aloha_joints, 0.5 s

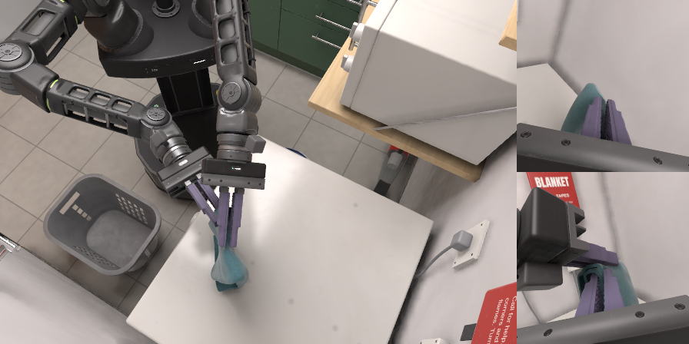R joints 32 69 65 98 -6 -43 107, 770 5 1108, 94 33 5, 33 -94 0, 7. L joints -35 47 -33 71 70 12 127, 823 10 1125, 85 -32 -41, -22 -94 27, 8. Torso joints 548. Camera 1028 4 1810, -42 13 -90, 27 96 1
[-0.610, 0.823, -0.581, 1.247, 1.216, 0.208, 2.218, 0.07, 0.558, 1.199, 1.136, 1.715, -0.105, -0.745, 1.864, 0.06, 0.548]

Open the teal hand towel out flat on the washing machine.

[-0.483, 0.772, -0.406, 1.256, 1.363, 0.219, 2.122, 0.06, 0.497, 1.022, 1.060, 1.716, 0.117, -0.687, 1.707, 0.07, 0.548]
